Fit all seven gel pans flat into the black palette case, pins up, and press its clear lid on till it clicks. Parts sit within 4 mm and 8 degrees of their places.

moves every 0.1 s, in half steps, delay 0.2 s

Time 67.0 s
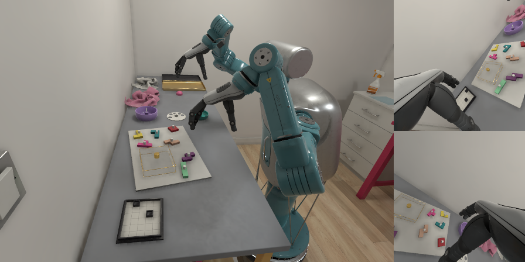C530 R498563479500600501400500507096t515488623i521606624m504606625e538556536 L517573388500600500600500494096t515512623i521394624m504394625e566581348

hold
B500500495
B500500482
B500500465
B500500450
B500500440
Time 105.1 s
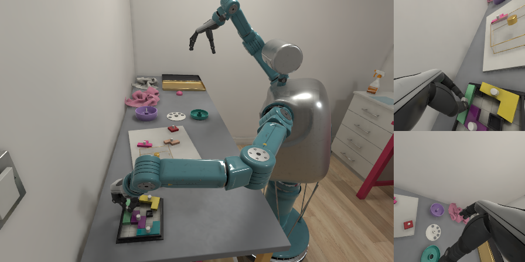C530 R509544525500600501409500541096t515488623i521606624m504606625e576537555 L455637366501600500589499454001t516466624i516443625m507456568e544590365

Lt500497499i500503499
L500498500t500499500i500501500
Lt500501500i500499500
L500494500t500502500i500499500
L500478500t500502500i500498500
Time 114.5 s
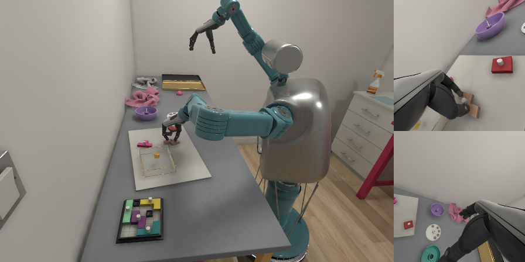C530 R509544525500600501409500541096t515488623i521606624m504606625e576537555 L479636468500600500600500493011t515472624i515435625m506457574e516575395

Lt500497500i500502500
L501500502t500495500i500504500
hold
L501500502t500496500i500504500
Lt500496500i500504500
Lt500496500i500504500
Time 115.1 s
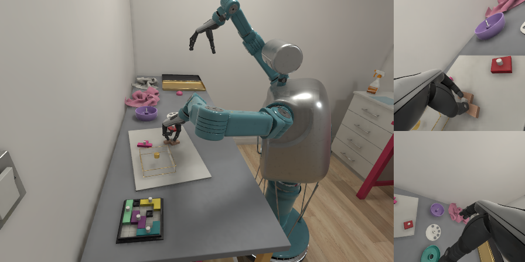C530 R509544525500600500409500541096t515488623i521606624m504606625e576537555 L479636468500600500600500493005t515468624i515438625m506457574e516575395

Lt500496500i501505500
Lt500499500i500501500
Lt500497499i500504499m500500499
L500494500m500500497e501492502
L500484500t501494499i501506499e503488500
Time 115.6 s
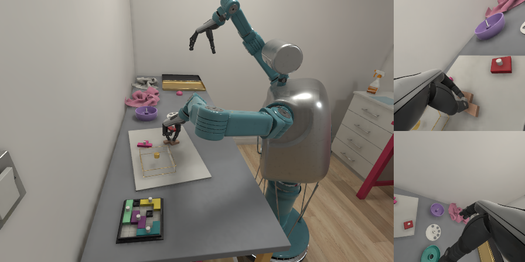C530 R509544525500600500409500541096t515488623i521606624m504606625e576537555 L479636468499600500600501493001t515465625i516441626m506457574e516575395

L501472502m500500497e504484499
L500468500m500500497
L500476500i501505498
hold
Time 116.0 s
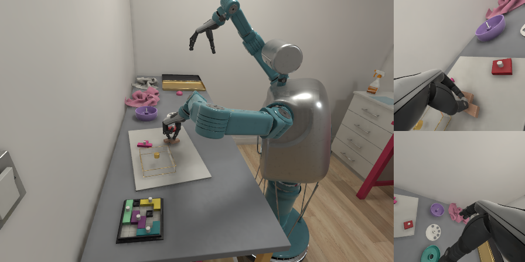C530 R509544525500600501409500541096t515488623i521606624m504606625e576537555 L479633468500600500600500493000t515464625i516442626m506457571e516573395

hold
hold
L500476493500496500500
L499454481501490502500
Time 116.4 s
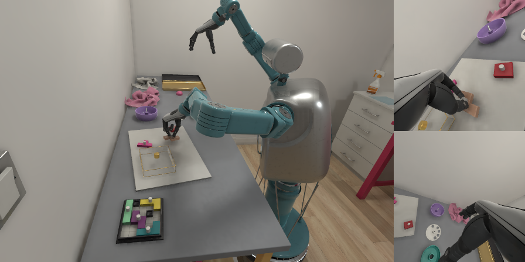C530 R509544525500600500409500541096t515488623i521606624m504606625e576537555 L479630468500600500600500493000t515464625i516442626m506456569e517571395

L498448452503482500500
L498454422503474500500
L497470401501468502500
L497486394501466502500
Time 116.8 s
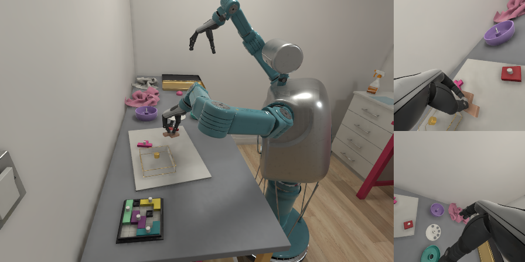C530 R509544525500600500409500541096t515488623i521606624m504606625e576537555 L479623463499600501600501501000t515464625i516442626m506456569e520570391

L497498394501466502500
L497502394502468503500
L499502392501468504500
L499500392500466503500
